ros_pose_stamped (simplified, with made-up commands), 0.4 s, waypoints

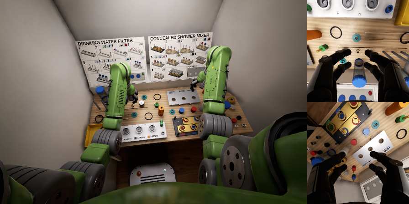R 512 -340 220, 0 0 -100, 63 78 0, 58, tips 18 -37 147, 18 37 147, -18 37 147, -18 -37 147. L 532 90 161, 2 0 -100, 1 100 0, 32, tips 18 24 147, 18 -24 147, -18 -24 147, -18 24 146. Base. Camera 101 -9 839, 51 -6 -86, -12 -99 0
right_pose: {position: {x: 0.5121, y: -0.3396, z: 0.2200}, orientation: {x: 0.331, y: 0.944, z: -0.001, w: 0.002}}
right_gripper: {position: 0.0584}
right_thumb: {thumb_x: 0.0184, thumb_y: -0.0373, thumb_z: 0.1468}
right_index: {index_x: 0.0184, index_y: 0.0371, index_z: 0.1468}
right_middle: {middle_x: -0.0184, middle_y: 0.0371, middle_z: 0.1468}
right_ring: {ring_x: -0.0184, ring_y: -0.0371, ring_z: 0.1468}
left_pose: {position: {x: 0.5321, y: 0.0903, z: 0.1613}, orientation: {x: 0.005, y: 1.000, z: -0.002, w: 0.009}}
left_gripper: {position: 0.0319}
left_thumb: {thumb_x: 0.0184, thumb_y: 0.0238, thumb_z: 0.1467}
left_index: {index_x: 0.0184, index_y: -0.0241, index_z: 0.1466}
left_middle: {middle_x: -0.0184, middle_y: -0.0243, middle_z: 0.1466}
left_ring: {ring_x: -0.0184, ring_y: 0.0239, ring_z: 0.1465}
base: {forward: 0.0000, left: 0.0000, turn_left: 0.000}

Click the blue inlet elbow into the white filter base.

right_pose: {position: {x: 0.5122, y: -0.3395, z: 0.2199}, orientation: {x: 0.331, y: 0.944, z: -0.001, w: 0.001}}
right_thumb: {thumb_x: 0.0184, thumb_y: -0.0376, thumb_z: 0.1468}
right_index: {index_x: 0.0184, index_y: 0.0375, index_z: 0.1468}
right_middle: {middle_x: -0.0184, middle_y: 0.0375, middle_z: 0.1468}
right_ring: {ring_x: -0.0184, ring_y: -0.0375, ring_z: 0.1468}
left_pose: {position: {x: 0.5874, y: 0.1564, z: 0.1504}, orientation: {x: 0.006, y: 1.000, z: 0.002, w: 0.003}}
left_gripper: {position: 0.0321}
left_thumb: {thumb_x: 0.0184, thumb_y: 0.0245, thumb_z: 0.1466}
left_index: {index_x: 0.0184, index_y: -0.0242, index_z: 0.1465}
left_middle: {middle_x: -0.0184, middle_y: -0.0236, middle_z: 0.1468}
left_ring: {ring_x: -0.0184, ring_y: 0.0237, ring_z: 0.1464}
base: {forward: -0.0001, left: -0.0001, turn_left: 0.000}
